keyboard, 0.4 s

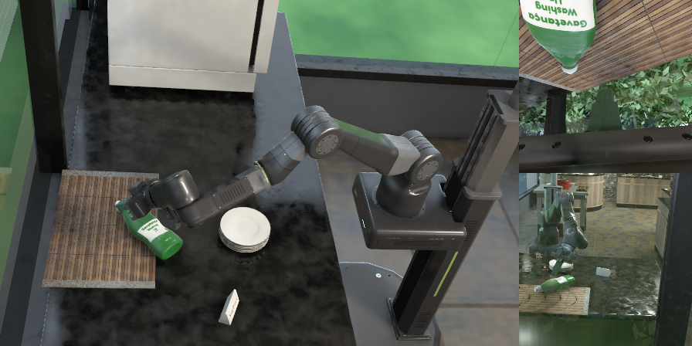R -182 1348 1244, -65 69 31, -45 -2 -89, 0. Camera 1467, 9 69 72, 99 -13 0

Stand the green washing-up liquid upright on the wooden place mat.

> d12 f7 w3 k4 e2 l7 z67
